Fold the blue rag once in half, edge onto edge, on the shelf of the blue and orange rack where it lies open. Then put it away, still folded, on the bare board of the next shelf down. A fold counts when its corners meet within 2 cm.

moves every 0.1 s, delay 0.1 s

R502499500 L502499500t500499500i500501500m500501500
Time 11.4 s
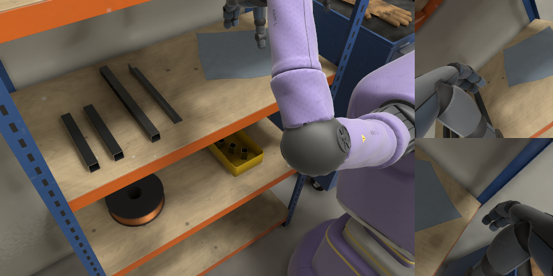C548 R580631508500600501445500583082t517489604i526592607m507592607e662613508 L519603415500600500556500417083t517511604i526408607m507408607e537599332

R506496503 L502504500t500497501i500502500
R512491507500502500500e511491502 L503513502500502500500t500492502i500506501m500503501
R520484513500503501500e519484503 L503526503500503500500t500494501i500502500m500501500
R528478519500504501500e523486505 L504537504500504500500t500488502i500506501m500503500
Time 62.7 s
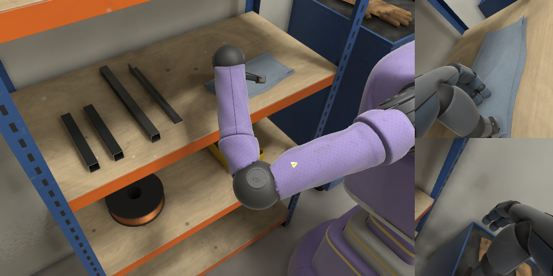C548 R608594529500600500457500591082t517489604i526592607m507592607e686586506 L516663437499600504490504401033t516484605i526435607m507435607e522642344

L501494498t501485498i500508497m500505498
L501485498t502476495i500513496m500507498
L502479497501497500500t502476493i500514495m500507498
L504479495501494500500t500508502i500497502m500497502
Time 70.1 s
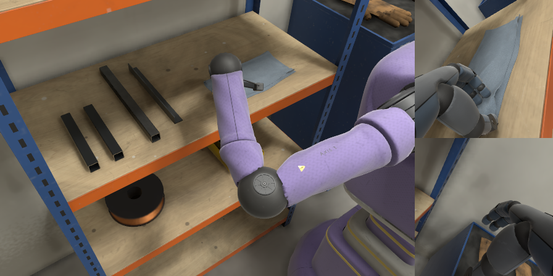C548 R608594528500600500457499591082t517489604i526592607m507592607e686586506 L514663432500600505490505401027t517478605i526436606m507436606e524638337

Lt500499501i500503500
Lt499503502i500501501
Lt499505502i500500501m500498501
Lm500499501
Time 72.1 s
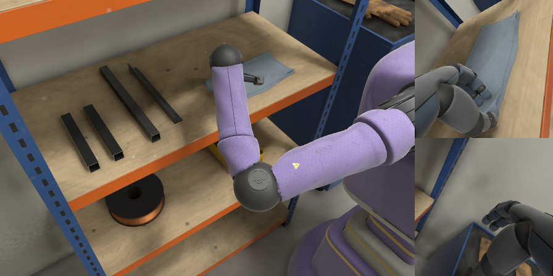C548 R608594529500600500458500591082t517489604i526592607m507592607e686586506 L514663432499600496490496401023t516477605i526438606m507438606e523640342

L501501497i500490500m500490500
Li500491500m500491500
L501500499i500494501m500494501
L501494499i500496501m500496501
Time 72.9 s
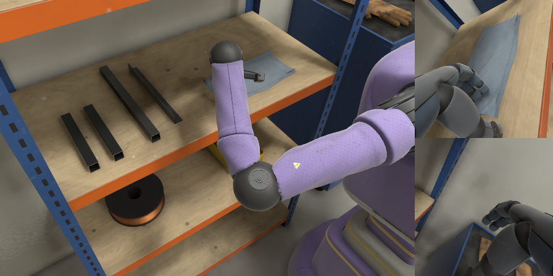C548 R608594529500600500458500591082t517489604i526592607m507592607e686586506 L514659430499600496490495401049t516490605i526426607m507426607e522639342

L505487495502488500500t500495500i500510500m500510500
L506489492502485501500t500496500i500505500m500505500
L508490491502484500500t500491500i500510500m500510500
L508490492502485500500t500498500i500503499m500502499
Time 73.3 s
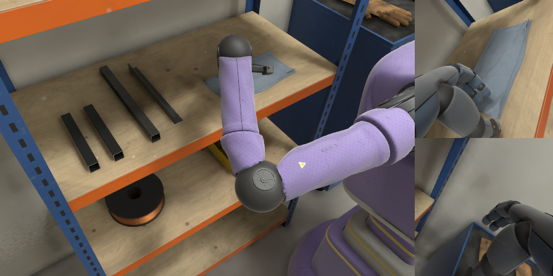C548 R608594528500600500457500591082t517489604i526592607m507592607e686586506 L516653428499600497504497400035t517485605i526434607m507434607e523633337

L507491493502487500500t501488498i500510498m500505499
L505495495502492500500t500497500i500505500m500505500
Lt500498500
Lt500497500i500503499m500501500
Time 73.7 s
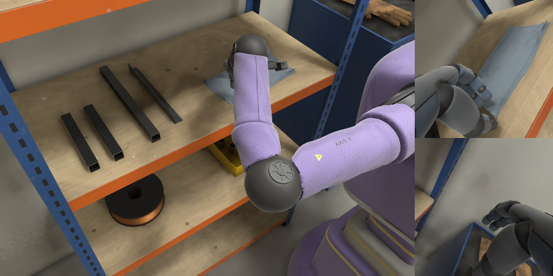C548 R608594528500600500458500591082t517489604i526592607m507592607e686586506 L518650426500600500523500403019t517476605i526442606m507442606e526620330

L501499499500500500500t501484496i500511496m500505498
Lt500498500i500503500m500502500
Lt500504501i500498501m500498501
hold
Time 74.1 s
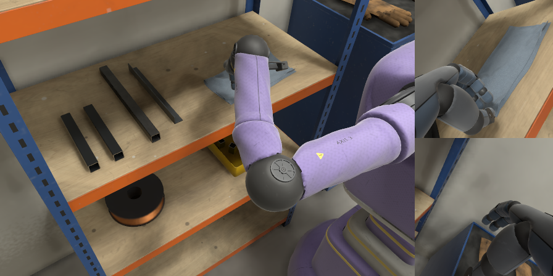C548 R608594529500600500458500591082t517489604i526592607m507592607e686586506 L519650426500600500523500403005t517468604i526448605m507448605e526620330

hold
L501499497
hold
hold
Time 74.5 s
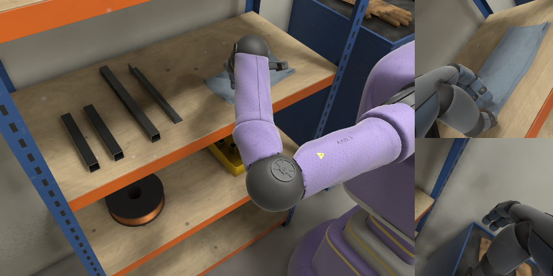C548 R608594528500600500457500591082t517489604i526592607m507592607e686586506 L518650426500600500523500403016t517476605i526444606m507444606e526619330

L502499498
hold
hold
L506499505500505500500t500501500i500499500m500499500
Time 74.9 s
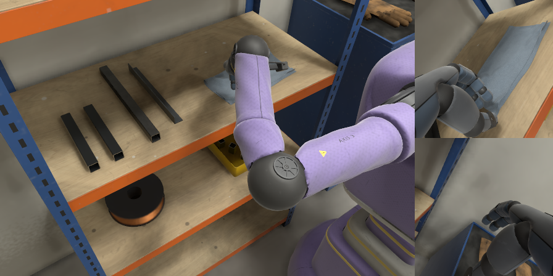C548 R608594528500600500457500591082t517489604i526592607m507592607e686586506 L518650426500600500523500403017t517476605i526444606m507444606e527618329

L512499512500510500500t500502500i500498500m500498500
L515500518500514500500
L518499521500516501500t500502500
L519499522500517501500i500499500m500499500
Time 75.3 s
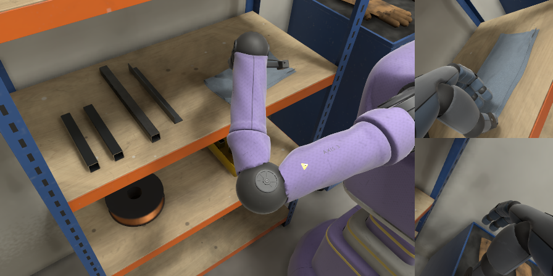C548 R608594529500600500457500591082t517489604i526592607m507592607e686586506 L522651431500600500510500401020t517477605i526442606m507442606e523635339

L519500521500517501500t500502500i500499500m500499500
L519500522500516500500t500501500i500499500m500499500
L519500522500516500500t500502500i500498500m500498500
L519499522500517500500
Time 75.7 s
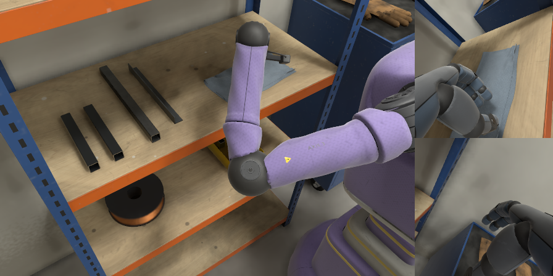C548 R608594528500600500458499591082t517489604i526592607m507592607e686586506 L530651440500600500485500401022t517479605i526441606m507441606e521645355

L519499521500517500500
L518500521500516500500i500499500m500499500
L518500521501516500500t500502500i500499500m500499500
L519500521501517500500i500499500m500499500
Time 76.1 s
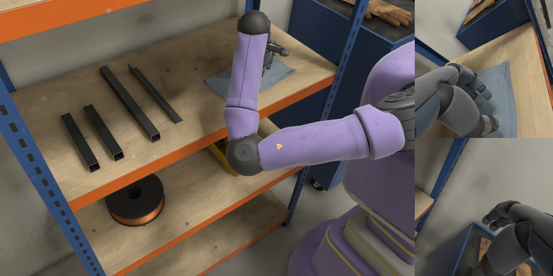C548 R608594529500600500458499591082t517489604i526592607m507592607e686586506 L536652449500600500463500407025t517480605i526439606m507439606e521649370

L519500522500517501500i500498500m500498500
L518500522500516501500
L517499521500516500500t500501500
L516499518500515500500
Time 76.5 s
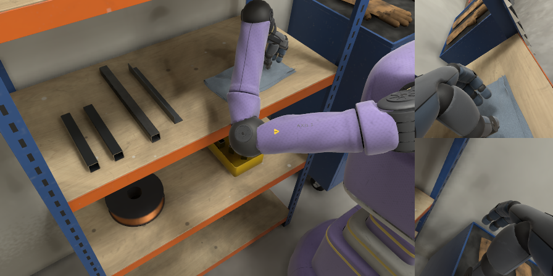C548 R608594529500600500458499591082t517489604i526592607m507592607e686586506 L544652459499600500441500419028t517482605i526438607m507438607e523650384

L514499515500512500500
L508500508500506500500
L503499502
hold
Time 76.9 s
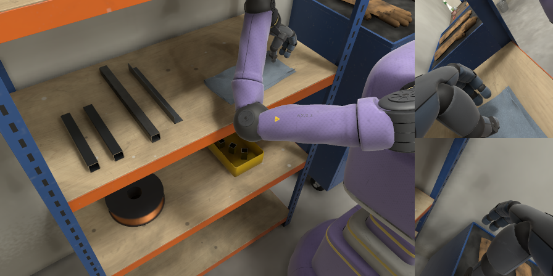C548 R608594529500600500457500591082t517489604i526592607m507592607e686586506 L550653467500600500426500433030t516482605i526437607m507437607e526649394

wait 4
L500499500
hold
hold
hold
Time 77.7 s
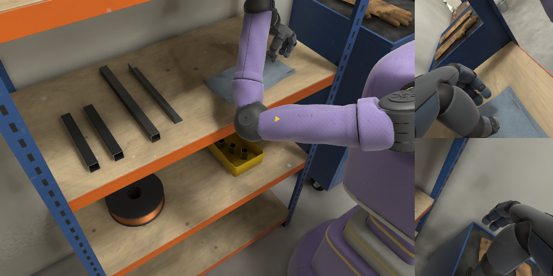C548 R608594529500600500458500591082t517489604i526592607m507592607e686586506 L550653467500600500426500433030t516482605i526437607m507437607e526649394

L506506504
L510514508
L510517507
L507516504
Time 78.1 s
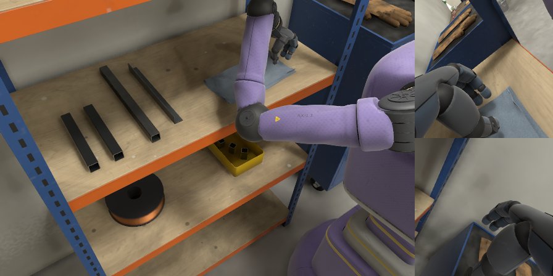C548 R608594529500600500457500591082t517489604i526592607m507592607e686586506 L552657469500600500426500433030t516482605i526437607m507437607e527651395

L504514502
L502512500
L501507499
hold
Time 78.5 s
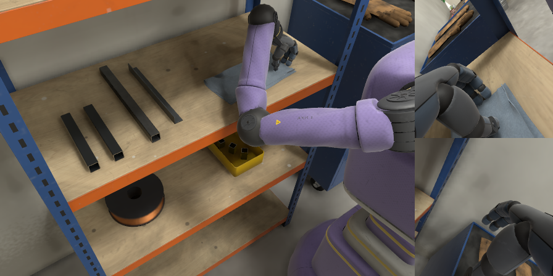C548 R608594529500600500457500591082t517489604i526592607m507592607e686586506 L553663470500600500426500433030t516482605i526437606m507437606e528654394

hold
Lt500501500
hold
L500501499
Lt500496500i500505500m500505500
hold
Li500505500m500505500
Lt500496500i500505500m500505500
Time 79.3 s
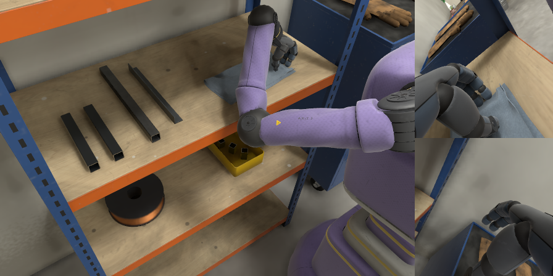C548 R608594529500600500458499591082t517489604i526592607m507592607e686586506 L553663470500600500426500433025t516481605i526440606m507440606e528655394

L501501499i500505500m500505500
Lt500496500i500505500m500505500
Lt500496500i500505500m500505500
Lt500496500i500505500m500505500
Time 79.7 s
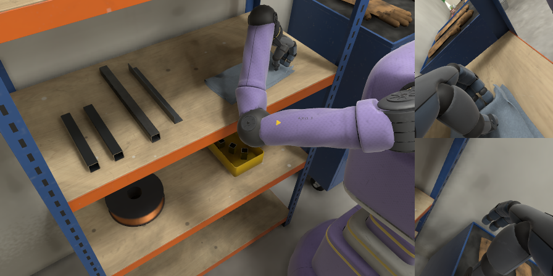C548 R608594529500600500458500591082t517489604i526592607m507592607e686586506 L553663470500600500426500433016t516478605i526446606m507446606e528655394

Lt500496500i500505500m500505500
Lt500495500i500505500m500505500
Lt500495500i500505500m500505500
Lt501495500i500505500m500505500
